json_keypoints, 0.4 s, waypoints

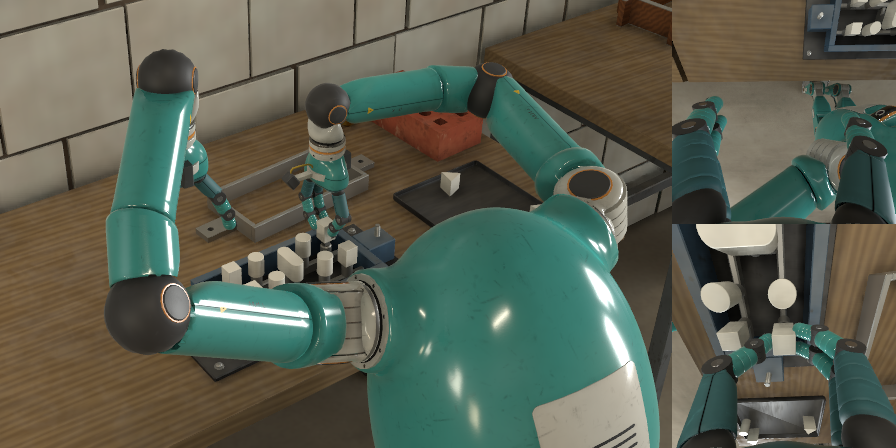R 447 1 948, 1 -1 -100, 100 7 1, 18, tips 0 -18 145, 12 17 146, -12 17 146. L 244 365 1184, 0 0 -100, 0 -100 0, 126, tips 0 75 145, 12 -74 147, -12 -74 147. Base. Camera -869 859 2059, 68 -45 -58, -54 -84 2
{"right": {"points": [445.7, 2.6, 1067.6, 427.8, 0.0, 947.5, 465.6, 2.6, 947.7], "thumb": [0.0, -17.8, 144.9], "index": [11.5, 17.4, 146.2], "middle": [-11.5, 17.0, 146.5]}, "left": {"points": [243.8, 365.5, 1304.5, 243.8, 292.4, 1184.5, 243.8, 438.5, 1184.4], "thumb": [0.0, 75.1, 145.4], "index": [11.5, -74.1, 146.5], "middle": [-11.5, -74.1, 146.5]}, "base": [0.0, 0.0, 0.000]}

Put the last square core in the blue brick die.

{"right": {"points": [444.1, 3.6, 1057.6, 433.3, 1.6, 937.5, 456.7, 3.2, 937.7], "thumb": [0.0, 2.5, 135.7], "index": [11.5, 2.4, 139.9], "middle": [-11.5, -0.1, 139.8]}, "left": {"points": [243.8, 365.6, 1304.5, 243.9, 292.5, 1184.5, 243.9, 438.6, 1184.4]}, "base": [0.1, 0.3, 0.000]}
